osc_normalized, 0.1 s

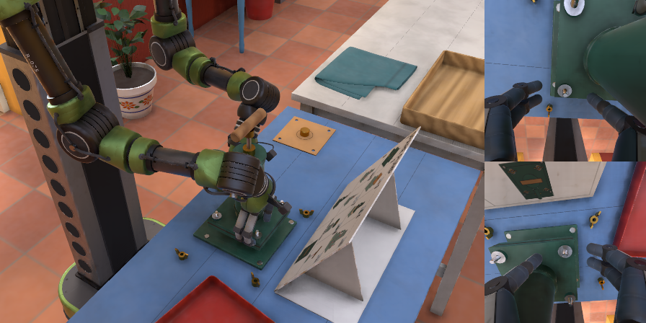R 536 -59 861, 0 0 -100, 0 -100 0, 65, tips 0 -44 143, 12 39 141, -12 39 142. L 421 58 860, 0 -5 -100, 1 -100 5, 66, tips 0 41 141, 12 -42 144, -12 -42 144. Base. Camera 953 -738 1737, -43 64 -64, 84 55 -1

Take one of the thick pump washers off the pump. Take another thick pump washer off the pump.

[-0.001, -0.001, -0.037, 0.000, 0.000, 0.000, 0.29, 0.000, 0.023, -0.019, 0.000, -0.018, -0.001, 0.000, -0.021, -0.005, 0.001, 0.001, -0.038, 0.000, 0.000, 0.000, 0.29, 0.000, -0.019, -0.005, 0.000, 0.022, -0.019, 0.000, 0.022, -0.019, 0.000, 0.000, 0.000]
